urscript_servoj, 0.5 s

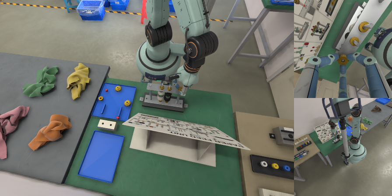R joints -33 -8 128 -10 53 -140, 258 156 934, 0 -4 -100, -100 0 0, 26, tips 0 -21 145, 18 10 145, -19 10 145. Torso joints 155. Base. Camera 626 71 1484, -47 -11 -88, -18 98 -3
servoj([-0.5823, -0.1405, 2.2294, -0.1824, 0.9196, -2.4496])
rq_move(209)
set_thumb([0.000, -0.021, 0.145])
set_index([0.018, 0.010, 0.145])
set_middle([-0.019, 0.010, 0.145])
set_torso([0.155])
set_base([0.000, 0.000, 0.0000])

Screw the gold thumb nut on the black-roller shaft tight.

servoj([-0.5785, -0.1419, 2.2313, -0.1787, 0.9163, -2.2812])
rq_move(242)
set_thumb([0.000, -0.012, 0.142])
set_index([0.006, 0.004, 0.140])
set_middle([-0.006, 0.003, 0.140])
set_base([0.000, 0.000, 0.0001])
